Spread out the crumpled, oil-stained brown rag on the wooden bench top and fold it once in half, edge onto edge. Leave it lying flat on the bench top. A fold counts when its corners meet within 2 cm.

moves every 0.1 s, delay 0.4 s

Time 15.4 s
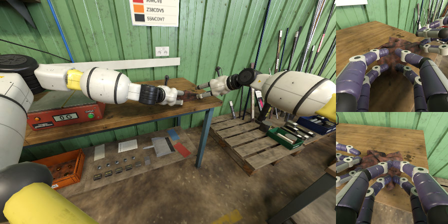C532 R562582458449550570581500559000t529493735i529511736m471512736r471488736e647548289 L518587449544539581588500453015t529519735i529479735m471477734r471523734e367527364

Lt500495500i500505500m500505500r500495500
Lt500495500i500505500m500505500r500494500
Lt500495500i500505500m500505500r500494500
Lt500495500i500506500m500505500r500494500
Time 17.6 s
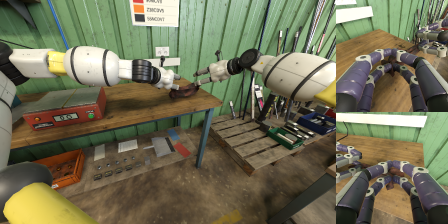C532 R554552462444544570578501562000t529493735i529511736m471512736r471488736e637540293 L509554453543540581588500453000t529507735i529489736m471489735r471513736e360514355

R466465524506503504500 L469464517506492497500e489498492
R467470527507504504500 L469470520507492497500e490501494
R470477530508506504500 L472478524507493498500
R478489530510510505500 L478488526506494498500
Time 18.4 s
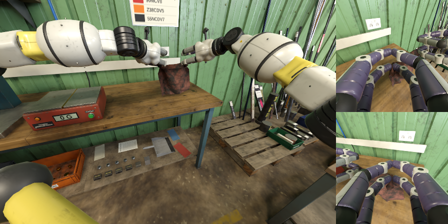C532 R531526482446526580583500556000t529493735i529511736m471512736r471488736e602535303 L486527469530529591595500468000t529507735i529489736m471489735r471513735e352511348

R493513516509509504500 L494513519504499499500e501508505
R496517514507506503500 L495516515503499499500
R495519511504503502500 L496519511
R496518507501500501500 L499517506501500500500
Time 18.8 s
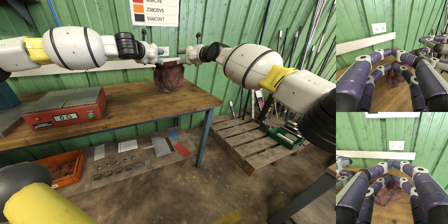C532 R527528491460510591592500540000t529493735i529511736m471512736r471488736e600535304 L483528479529524593596500471000t529507735i529489736m471488735r471512735e352515350

R502513503500499500500 L501513501501500500500
R504511501500498499500 L501511499
R503512500501497500500 L500513500
R501514501501497500500 L499513501
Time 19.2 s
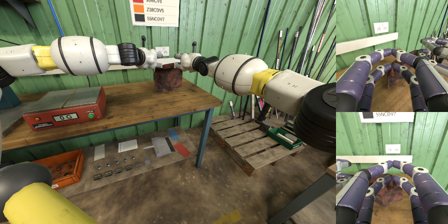C532 R526535495462504593593500538000t529493735i529511736m471513736r471488736e595537305 L481535483528521594596500471000t529507735i529489736m471488735r471512735e352519352

R502514501501497500500 L500513500
R503519495499494500500 L502518494499501500500e499502500
R507527489497491498500 L505527487498501501500
R511531480494488496500 L508532479496501502500
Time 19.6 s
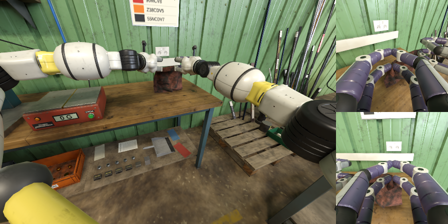C532 R526539495460505591591499540000t529493735i529511736m471512736r471488736e597548307 L481540483528521594596500471000t529507735i529489736m471488735r471512735e351522353

R510528472492486494500 L509531472494502502500
R510524467490486493500 L510526467494502502500
R510524466489485492500e521505495 L511526465493503503500e499496498
R511525467488485492500 L512527467493503503500e501494498
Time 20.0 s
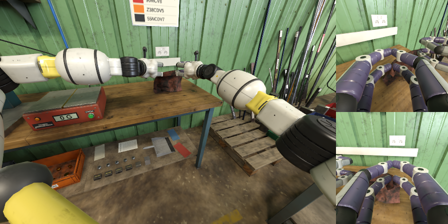C532 R528550491450511586586499550000t529493735i529511736m471512736r471488736e603559306 L483550477529524593595500470000t529507735i529489736m471488735r471512735e350524353

R511527468488485492500 L512526467493503502500
R511526468491486494500 L511527466493503502500
R510527467494487496500 L511528467495504502500
R512529466496487497500 L512528467497506502500e495505499
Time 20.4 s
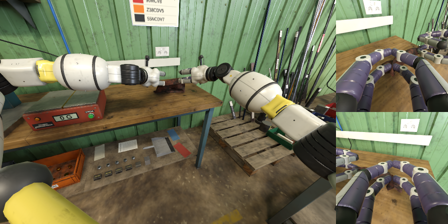C532 R533563475436531571574498568000t529493735i529511736m471512736r471488736e615561304 L489564461532533589594500466000t529507735i529489736m471488735r471512735e349524353

R511529465497487498500 L511528466497507501500e494506498
R510525468498488499500 L509524469497506501500e494505498
R509522472498490499500 L508522473498505501500
R508520476498492499500 L507519477
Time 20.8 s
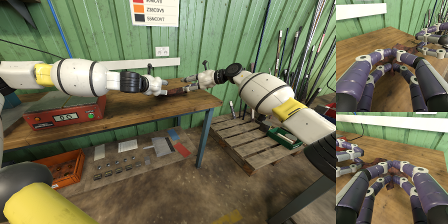C532 R537575460427539557561499579000t529493735i529511736m471512735r471488736e624566301 L493575446537538584591501459000t529507735i529489736m471488735r471512735e348526353

R506516479 L506515480499502500500
R505513482499498501500 L506511482500501500500
R505511483 L505511484
R504508489 L504507490500500500500
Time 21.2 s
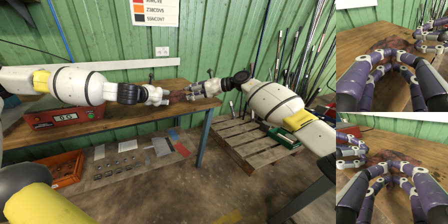C532 R540582450422540549553499585000t529493735i529511736m471512735r471488736e634574297 L497584436542540582589500455000t529507735i529489736m471488735r471512735e346529353

L501504496
R499502499
hold
hold
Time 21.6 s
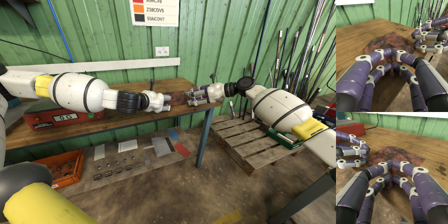C532 R542587443422539548552499585000t529493735i529511736m471512735r471488736e642579292 L499587429542539582589500454000t529507735i529489736m471488735r471512735e348531355

L500500500500500500500
hold
hold
hold
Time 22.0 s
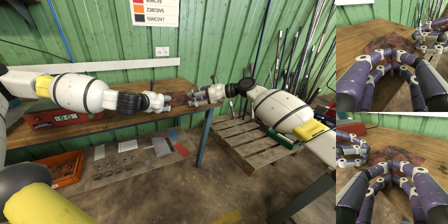C532 R542587443421539547551500586000t529493735i529511736m471512735r471488736e641579293 L499587429542539582589500454000t529507735i529489736m471488735r471512735e348531355

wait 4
Rt500526486i500460478m500462480r500539479 Lt500473486i500539479m500537480r500462480
Rt500514491i500474486m500476487r500525486 L500502501t500486491i500525486m500523487r500475487
R500501500t500489498i500502495m500502496r500498495 L499504501t500511498i500497495m500497496r500502496
Rt500477500i500522498m500521499r500479498 Lt500523500i500478499m500478499r500521499
Rt500482500i500525501m500525501r500475500 Lt500519500i500475501m500475501r500525501
Rt500482501i500521502m500524502r500476502 Lt500518501m500474502r500526502
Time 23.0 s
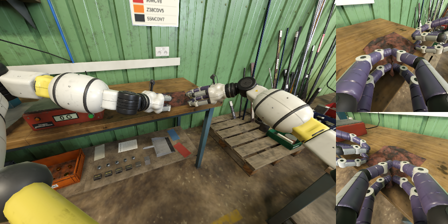C532 R542587443421540547551500586000t529491735i529511735m471512735r471487736e641579293 L499587429542539582589500454000t529509735i529489735m471488735r471512735e348531355

Ri500509501m500515501r500485501 L500503500499500500500m500482501r500518501
Rr500491500 Lm500488500r500512500
Rr500495500 Lm500492501
R501501501m500502500r500498500 L499503501m500495502r500504501
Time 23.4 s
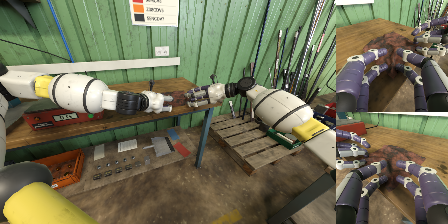C532 R542587443421540547551500586037t529470734i529533734m471535734r471465734e641579293 L499587429542539582589500454038t529530734i529467735m471466734r471534734e347531355

Rm500501500r500501500 L498503500m500497502r500501501
R502501500m500499500r500502500 L498503500m500499502r500499501
R503501500m500498500r500504501 L497503499m500500501r500498501
R504501501m500497500r500504501 L497503499m500501501r500497501
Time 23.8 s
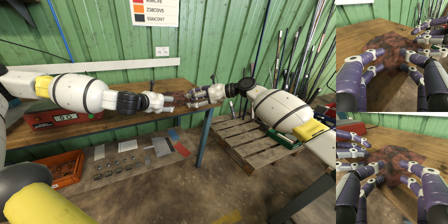C532 R543587443421540547551500586046t529464735i529535735m471541735r471457734e641579293 L499587429543539582589500454046t529536735i529465735m471458734r471543734e347531354

R503501501m500497500r500504500 L497503499r500497501
R503501500m500497500r500504500 L497503499m500501501r500496500
R504501500 L497504498m500502500
R504501500m500498501r500503500 L497504498r500497500
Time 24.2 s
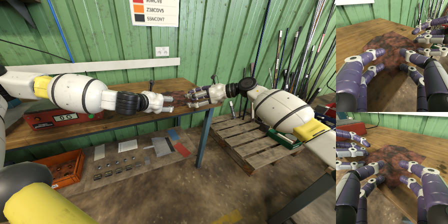C532 R544587443421540547551500586046t529464735i529536735m471539734r471460735e642579292 L498587428543539582589500454046t529536735i529465735m471460735r471541735e346532354

R504501501 L497504499m500502500r500497500
R503501500 L497503499m500502500r500497499
R503501500 L497503499
Lr500498499
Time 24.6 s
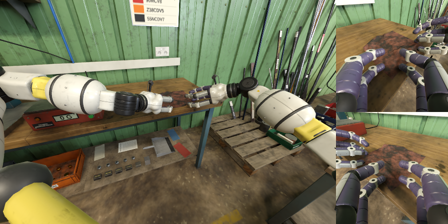C532 R545587443421540547551500586046t529464735i529536735m471536734r471464735e642579292 L497587428543539582589500454046t529536735i529465735m471462735r471538735e345532353

R502499501 L499502500
R501492501m500501500 L499494500m500500499
R501483500m500501499r500500499 L499486500
R500478500r500499500 L500479501r500501500e498489495
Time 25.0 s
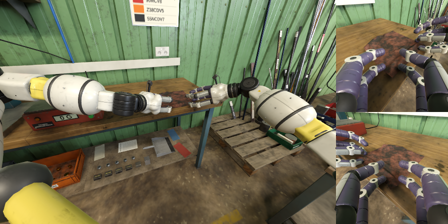C532 R546587443421539547551500586046t529464735i529536735m471535735r471465735e642579292 L496587427543539582589500454046t529536735i529465735m471465735r471535734e344533353

R500480500500500500500 L500480501e499488495
R500490500 L500489501
R499496500
hold
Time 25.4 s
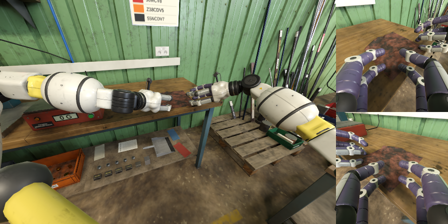C532 R546581443421539547551500586046t529464735i529536735m471535734r471465734e642576292 L496582427543539582589500454046t529536735i529465735m471465734r471535734e344530351

hold
R496507497500501500500 L502505501501502500500
R493514494500502501500 L503511502501504500500
R493517495500502501500 L502515503
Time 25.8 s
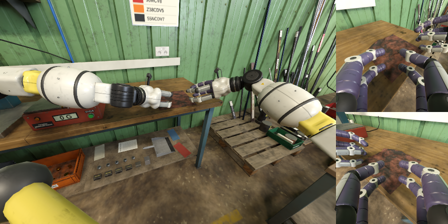C532 R546578443421540547551500586046t529464735i529536735m471536734r471465735e642574293 L496579427543540581589500454046t529536735i529465735m471465734r471536734e343528350

R497516497 L502515501
R499513499501500500500 L501513500
R500513500 L500512500
R500508500 L500508500
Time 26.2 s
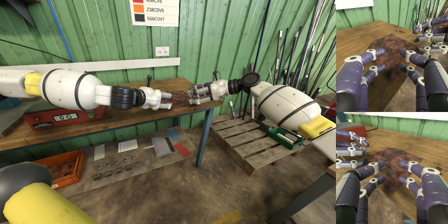C532 R544583441422539549553500585046t529464735i529536735m471536734r471465735e645577291 L497583428545539580587500451046t529536735i529465735m471465734r471536734e343531351

hold
Lm500499501
hold
Rt500505500i500495500m500496501r500505500 Lt500495500i500506500m500504501r500496501
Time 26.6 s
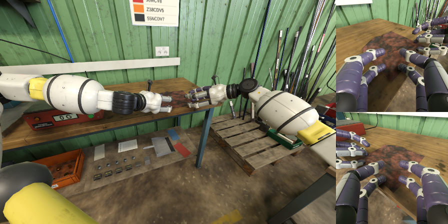C532 R544587441422539550554500584046t529464735i529536735m471536734r471465735e645580290 L497587428545538580587500451046t529536735i529465735m471465734r471535734e343534352

Lm500505500
R499502500t500505500i500495500m500495500r500505500 L501502501t500495500i500506500m500506500r500495500
R498503500t500505500i500495500m500494500r500505500 Lt500495500i500506500m500506500r500494500
Rt500505500i500495500m500494500r500505500 L502502501t500495500i500506500m500506500r500494500
R498502500t500505500i500495500m500495500r500505500 L502502501t500495500i500506500m500506500r500495500e502495501
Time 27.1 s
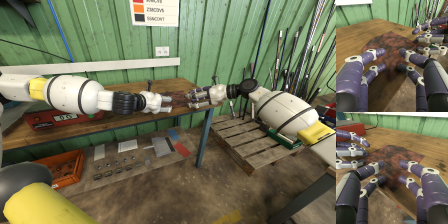C532 R544587441422539549553500585038t529468735i529532735m471533735r471468735e645580290 L497587428545539580587500451038t529532735i529469735m471467735r471533735e343534352

R498503500t500505500i500495500m500494500r500505500 Lt500495500i500506500m500506500r500494500
Rt500505500i500495500m500494500r500505500 L501502501t500495500i500506500m500506500r500494500
R498503500t500505500i500495500m500494500r500505500 L501503501t500495500i500506500m500506500r500494500
Rt500505500i500495500m500494500r500505500 L501502502t500495500i500506500m500506500r500494500
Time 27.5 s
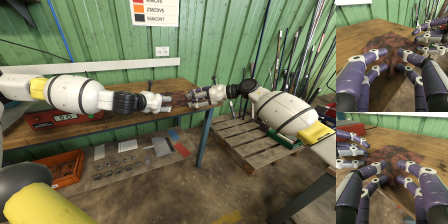C532 R543587441422539549553500584027t529474735i529527735m471527735r471473735e645580290 L498587428546539580587500451025t529526735i529475735m471474735r471527735e344533352

R498503500t500505500i500495500m500494500r500506500 L501502501t500495500i500506500m500506500r500494500
Rt500505500i500495500m500494500r500506500 L501503501t500495500i500506499m500506499r500493499
R499503499t500505500i500495500m500494500r500506500 L501503501t500495500i500506499m500506499r500493499
R499503500t500505500i500495500m500494500r500507500 L501502501t500495500i500506500m500506500r500493499
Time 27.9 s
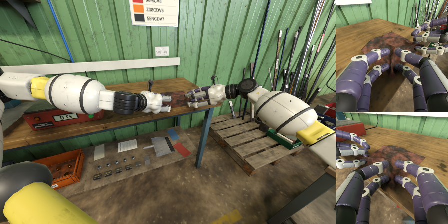C532 R542587441422539549553500585014t529481735i529521735m471521735r471477735e645580290 L498587428545539580587500451012t529519735i529483735m471481735r471522735e344532353

R499503500t500505500i500495500m500494499r500507499 L501502501t500495500i500505500r500494499
R499503500t500505500i500495500m500494499r500508499 L501502501t500495500i500505500m500505500r500493499
R499503500t500505500i500494500m500494500r500508499 L501502501t500494499i500505499m500506499r500493499
Rt500506500i500494500r500502499 L502503501t500493499m500506499r500498499
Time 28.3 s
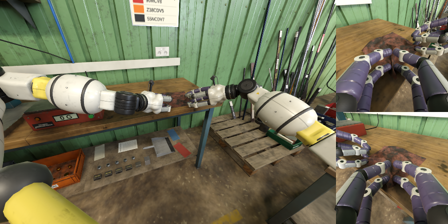C532 R542587440422539549553500585002t529487735i529515735m471514735r471482736e645580290 L499587429546539580587500451000t529513735i529489735m471488734r471517735e345532353

R499503501t500505499i500492499m500498499 Lt500491496i500512494m500511495r500489495
Rt500509496i500488495m500488495r500514495 Lt500483492i500525488m500523489r500476489
Rt500517492i500475488m500476489r500527489 Lt500475487i500537481m500535482r500463482
Rt500525486i500464480m500464481r500538481 Lt500473486i500540478m500538479r500460479
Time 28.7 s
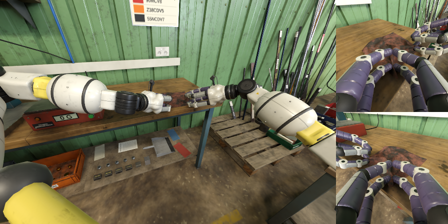C532 R541587440422539549553500585000t529490736i529512736m471511736r471485736e645580290 L500587429545539580587500451000t529511736i529489736m471489736r471515736e346532354

Rt500527485i500461477m500460478r500541478
Ri500461478
hold
hold
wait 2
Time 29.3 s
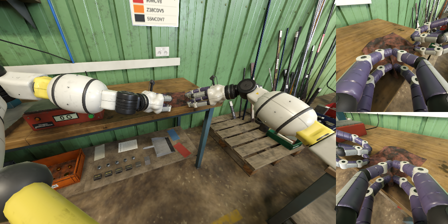C532 R541587440422539549553500585000t529492735i529511736m471511736r471486736e645580290 L500587429545539580587500451000t529509735i529491735m471490735r471515735e346532354

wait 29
R500496501 L501495500
R500488501 L500487500
R499480503500501500500 L500479502
R498474505500502500500 L499475504500499500500e501488496
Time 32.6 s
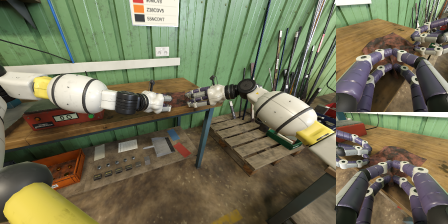C532 R541587440422539549553500585000t529492735i529511736m471511736r471486736e645580290 L500587429545539580587500451000t529509735i529491735m471490735r471515735e346532354

R497471510500504500500 L497472510500497500500e503484496
R496467515500506500500 L496466514500496500500e504482496
R495460518500508500500 L495460516500495500500e505480496
R495455521500509500500 L495456518501494500500e508479497
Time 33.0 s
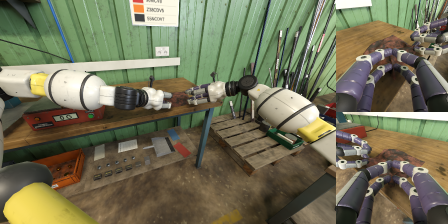C532 R541578442423539551555500584000t529492735i529511736m471511736r471486736e644576291 L499578430545539581587500452000t529509735i529491735m471490735r471515735e346529352

R495455522501509500500 L495455519501494500500e509480497
R495453523501509500500 L494454521501494499500e510480497
R494454522502510501500 L493455521502493499500e510482498
R493453523503511502500 L493455523504493499500e511483499
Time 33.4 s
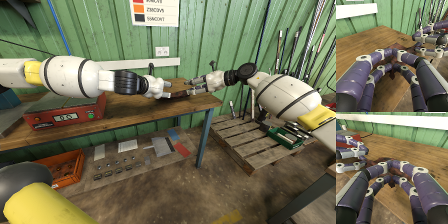C532 R539564449427539557562501579000t529492735i529511736m471511736r471486736e639564295 L497563437540539583590500457000t529509735i529491735m471490735r471515735e348521351

R493456524505512503500 L493457525505493499500e512486500
R493457524506513504500 L492458526507492498500e512487501
R492460525507513504500 L491461528508492498500e513491503
R491463528508513504500 L490465532508492498500e513493504
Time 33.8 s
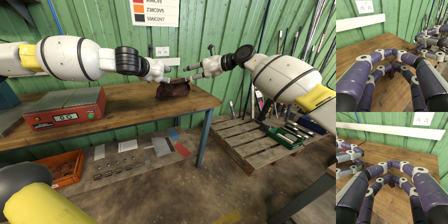C532 R537544459434537566571501571000t529492735i529511736m471511736r471486736e629550298 L494544446532537587594500465000t529509735i529491735m471490735r471515735e352513349

R490474531508514504500 L489475537508493498500e512498506
R489485533509513505500 L489486538508494498500e509503507
R489495534510512505500 L488495539509495498500e507508508
R489502535510512504500 L488502540508496499500e506512510
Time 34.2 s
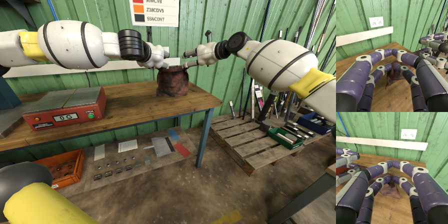C532 R534527470444528578581500558000t529492735i529511736m471511736r471486736e620540300 L490526459523528593597500476000t529509735i529491735m471490735r471515735e357508350

R489505534510512504500 L488506539507497499500e505513510
R489504532509511504500 L489506536507497499500e505513510
R491504526507509503500 L491507529506497499500e505511508
R494503521506507502500 L493507522505498499500e504509507
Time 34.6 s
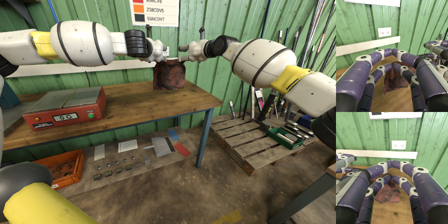C532 R529523484456516588589500545000t529492735i529511736m471511736r471486736e607538303 L485522475516519597599500484000t529509735i529491735m471490735r471515735e361510353

R498501513 L496503512
hold
hold
R500500502
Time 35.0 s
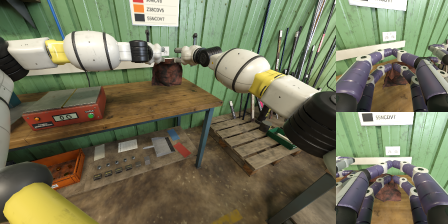C532 R525525495465505594594501535000t529492735i529511736m471511736r471486736e592540306 L480524489512512599599500488000t529509735i529491735m471490735r471515735e363514357

hold
hold
hold
hold
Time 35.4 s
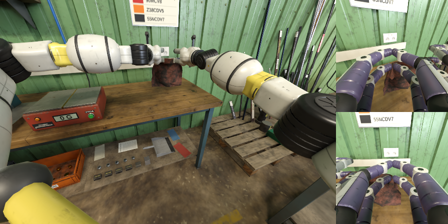C532 R526525496466504594594500534000t529492735i529511736m471511736r471486736e589541306 L480524490512511599599500488000t529509735i529491735m471490735r471515735e363514357

hold
R501500500
hold
hold
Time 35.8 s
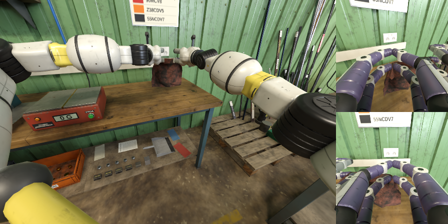C532 R526525497467504594594500533000t529492735i529511736m471511736r471486736e588541306 L480524490512511599599500488000t529509735i529491735m471490735r471515735e363514357

hold
hold
hold
hold
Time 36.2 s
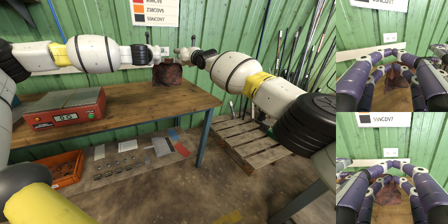C532 R526525497467504594594500533000t529492735i529511736m471511736r471486736e589541306 L480524490512511599599500488000t529509735i529491735m471490735r471515735e363514357

hold
hold
hold
hold
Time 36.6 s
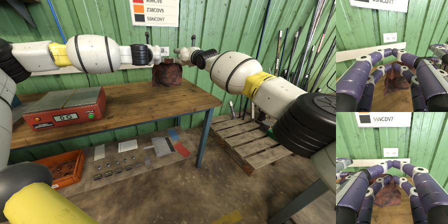C532 R526525497467504594594500533000t529492735i529511736m471511736r471486736e589541306 L480524490512511599599500488000t529509735i529491735m471490735r471515735e363514357

hold
hold
hold
hold
